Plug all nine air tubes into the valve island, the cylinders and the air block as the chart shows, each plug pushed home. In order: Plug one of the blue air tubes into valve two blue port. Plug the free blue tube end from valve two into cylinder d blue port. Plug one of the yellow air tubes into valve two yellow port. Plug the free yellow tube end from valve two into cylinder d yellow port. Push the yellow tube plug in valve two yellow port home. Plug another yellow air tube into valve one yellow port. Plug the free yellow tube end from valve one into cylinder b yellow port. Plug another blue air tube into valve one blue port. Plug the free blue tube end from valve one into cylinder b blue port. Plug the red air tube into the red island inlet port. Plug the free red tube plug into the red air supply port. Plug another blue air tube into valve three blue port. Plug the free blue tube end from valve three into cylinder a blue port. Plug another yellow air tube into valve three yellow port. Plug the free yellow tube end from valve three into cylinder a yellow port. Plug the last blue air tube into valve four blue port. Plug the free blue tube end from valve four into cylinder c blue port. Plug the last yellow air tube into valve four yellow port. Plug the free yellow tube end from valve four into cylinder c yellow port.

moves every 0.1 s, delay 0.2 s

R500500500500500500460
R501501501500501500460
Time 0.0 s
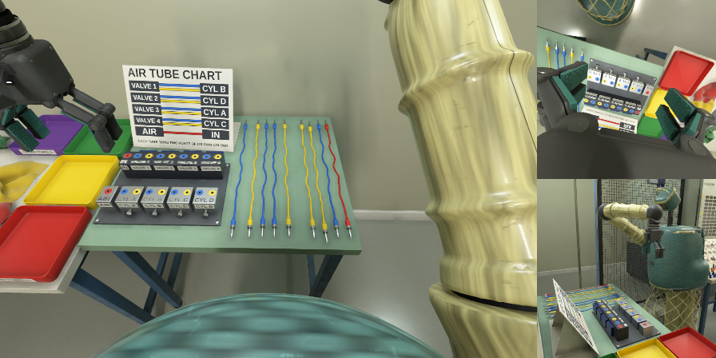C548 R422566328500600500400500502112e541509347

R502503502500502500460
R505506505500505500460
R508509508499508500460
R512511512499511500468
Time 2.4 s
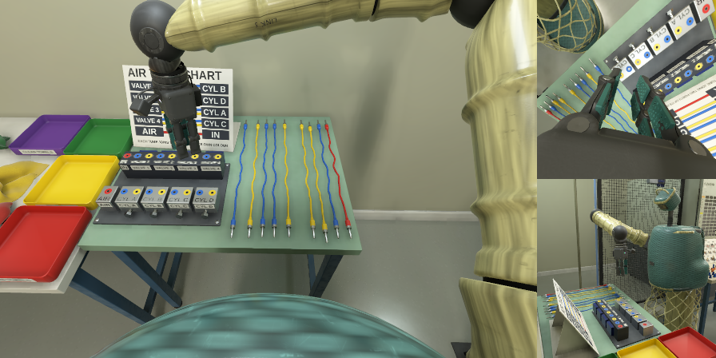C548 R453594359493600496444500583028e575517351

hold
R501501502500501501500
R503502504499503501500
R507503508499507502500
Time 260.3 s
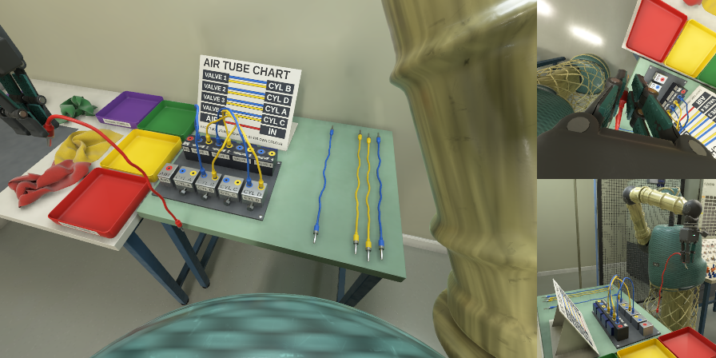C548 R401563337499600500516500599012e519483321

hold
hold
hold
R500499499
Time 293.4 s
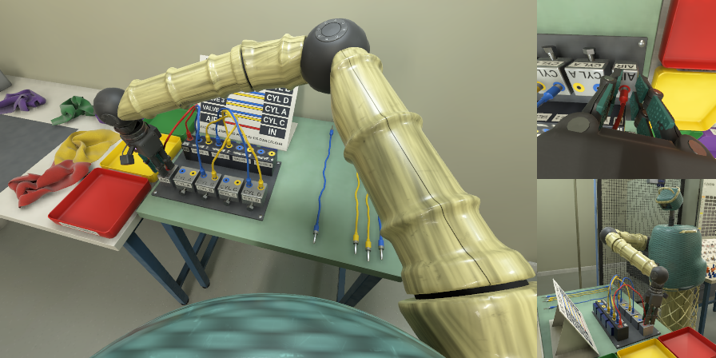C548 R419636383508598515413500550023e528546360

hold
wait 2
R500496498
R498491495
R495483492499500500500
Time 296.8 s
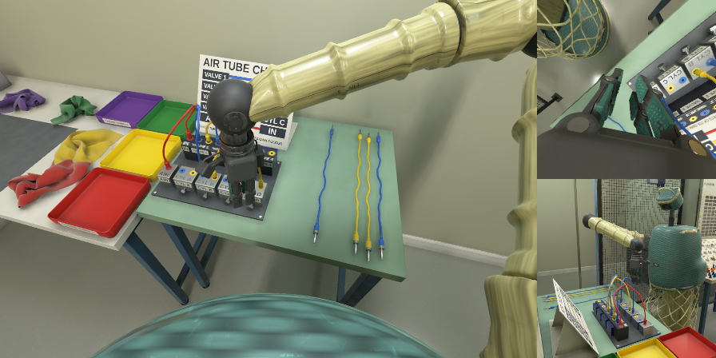C548 R487614338497600500472499596023e605526346

R526498508499516504500
R526499512500516504500
R526500515500516504500
R525500518500516504500
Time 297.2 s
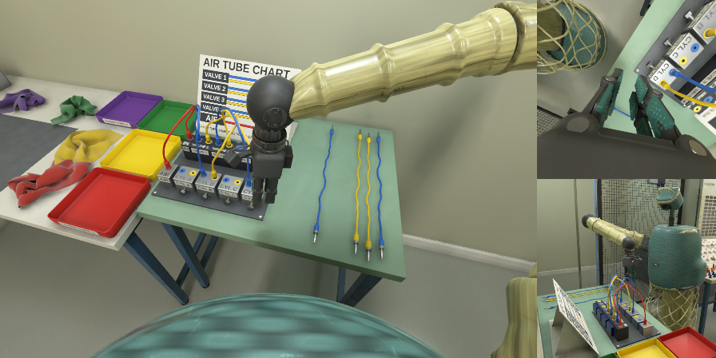C548 R499613340491600499497500600023e621527338

R525500519501516504500e530511481
R524501520501516504500
R524501521502516504500
R524500522502516504500
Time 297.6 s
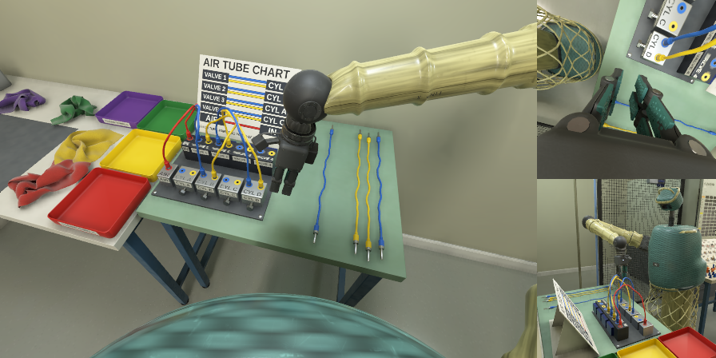C548 R510613348484599503521500598023e636531329

R523499522502516504500
R522500523503516504500
R521501525503515504500
R521501525503515504500
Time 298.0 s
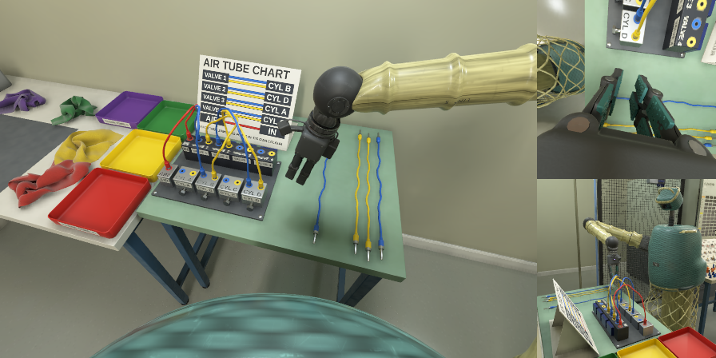C548 R521614357479597509544501590023e647535321

R521501525504516504500e516511485
R519501525505516504500
R518501525505515504500
R517500525505515504500
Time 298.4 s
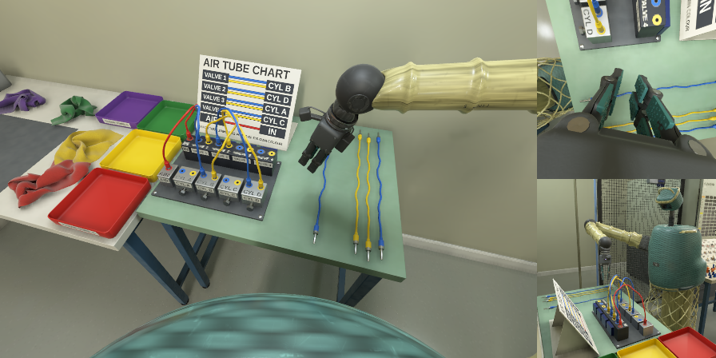C548 R530614368476595519564500577023e654539314

R516500526505516504500
R514502525506515504500
R513505525507515504500
R514507526507515503500
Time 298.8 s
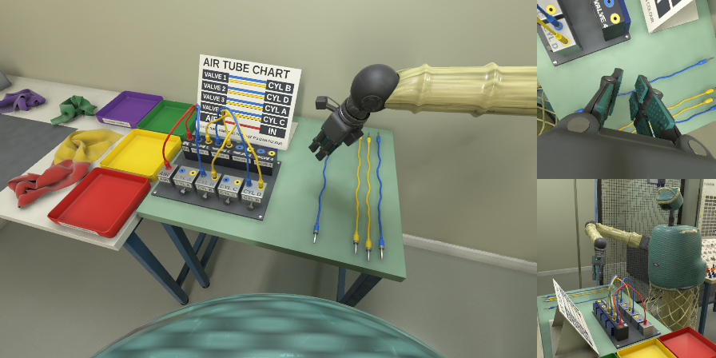C548 R538614380476592531580500560023e658541309

R514508527507515503500e503511501
R513509527508515503500
R513509527509514503500
R512510528509514502500
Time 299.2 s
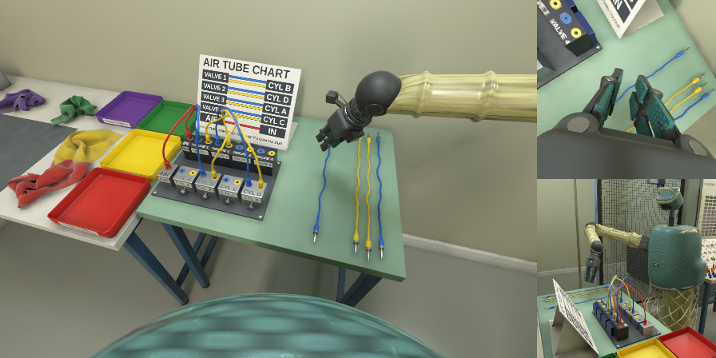C548 R545617391480587545592500540023e660545309

R512510529509515502500
R512512530509514501500
R512513531509514501500
R512514530509514500500
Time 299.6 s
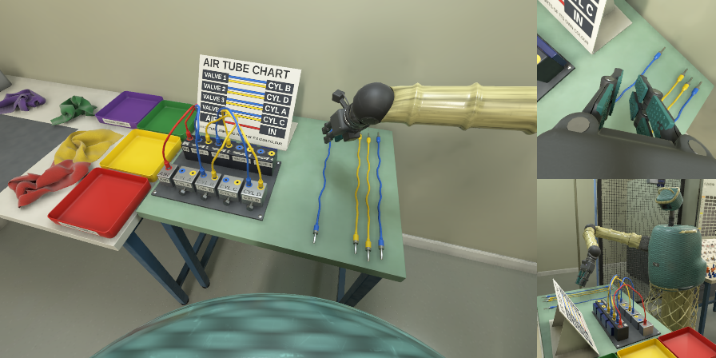C548 R550622404488580559598501519023e659549311

R511514530509513500500e490516516
R509514530509512499500
R509515531508511499500
R507517532507509499500
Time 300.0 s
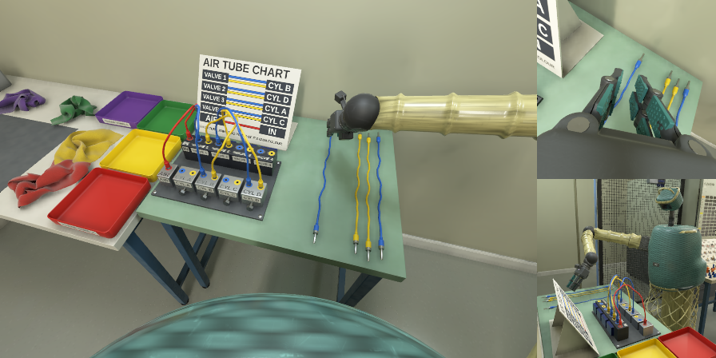C548 R556627417500572570600501499023e655554317

R507520531506508499500
R507521530506507499500
R506521529505506499500
R504519526504505498500
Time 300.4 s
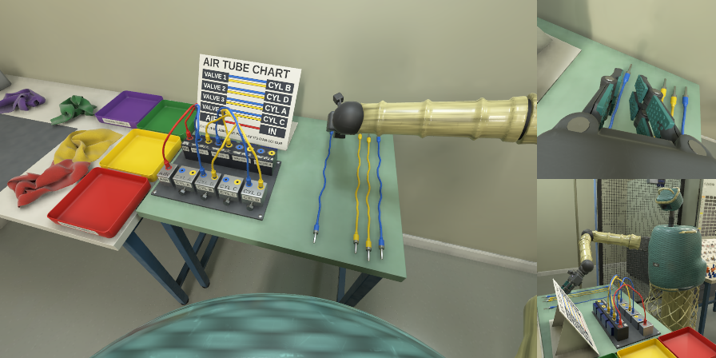C548 R560635431512564576599500484023e649560326

R502516522504504498500
R501511516503503499500
R501506510502502500500
R500502504
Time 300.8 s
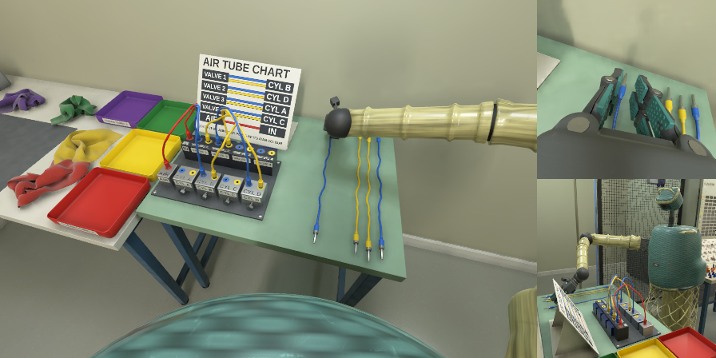C548 R562643443519559578597500476023e643565332

hold
R499500500
hold
hold
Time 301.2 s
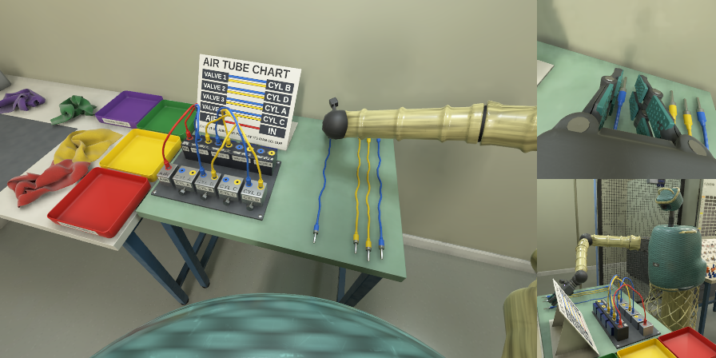C548 R563644446520558579597501475023e641567334

R500500500
R500502501
R500503502
R500504503500500499500
R500504504
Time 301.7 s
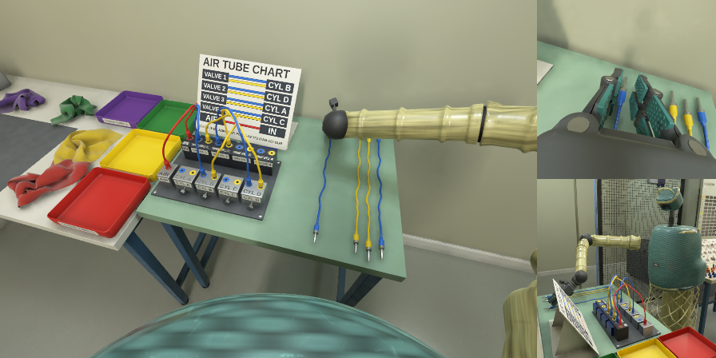C548 R563645446520558579597500475023e641567334

R500504503
R500504503
R500504503
R500505502
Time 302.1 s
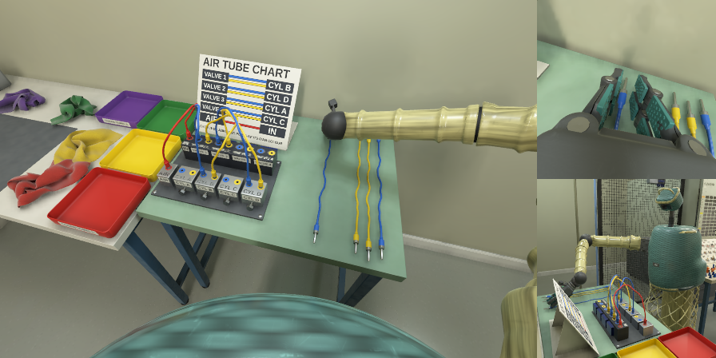C548 R563647448521558579597500475023e640568335

R500505500
R500505499
R500504500
R499503500e500505500
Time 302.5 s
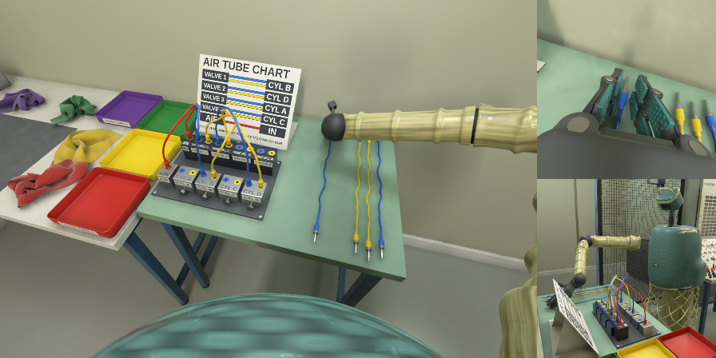C548 R563649449521558579597500475023e639569336

R499500500
hold
hold
hold
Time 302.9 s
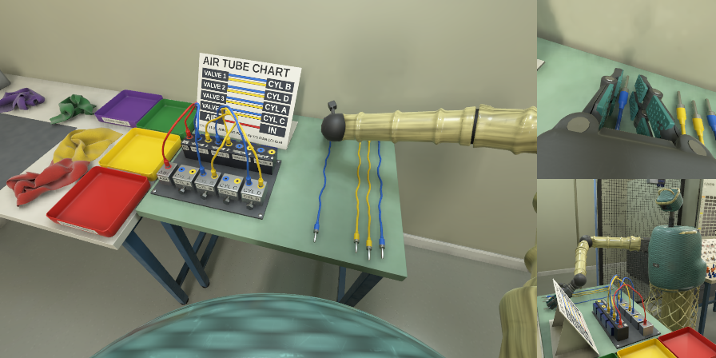C548 R563648449521557579597500475023e639569336

hold
R500500500
R500500500500500500477
hold
hold
